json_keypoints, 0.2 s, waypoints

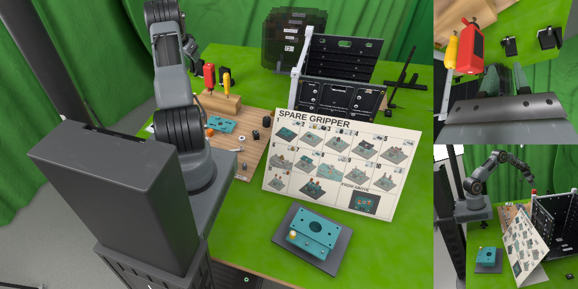R 642 255 257, 47 -18 -87, 34 94 -1, 30. Base. Camera -363 -300 851, 63 31 -71, 37 -93 -7
{"arm": {"points": [586.2, 276.1, 360.8, 633.5, 231.5, 256.9, 650.7, 278.4, 256.6]}, "base": [0.0, 0.0, 0.000]}

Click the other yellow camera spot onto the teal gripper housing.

{"arm": {"points": [602.0, 296.3, 313.2, 656.6, 257.7, 210.5, 668.0, 306.3, 210.4]}}
